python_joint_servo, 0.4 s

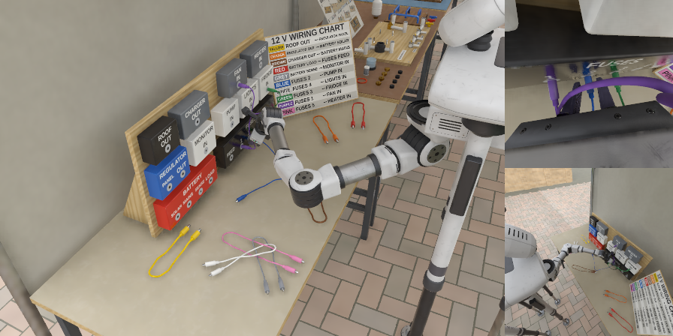R joints -48 77 87 102 117 58 115, 862 -113 67, 54 -36 -76, 0 -90 43, 28. Torso joints 658. Base. Camera 145 1166 1051, 39 -69 -61, -88 -46 -4
arm.servo_j([-0.832, 1.345, 1.518, 1.788, 2.043, 1.014, 2.004])
arm.gripper.move(0.028)
torso.move(0.658)
base.move(0.000, 0.000, 0.000)

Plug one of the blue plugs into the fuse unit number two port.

arm.servo_j([-0.900, 1.359, 1.518, 1.900, 2.040, 1.049, 1.962])
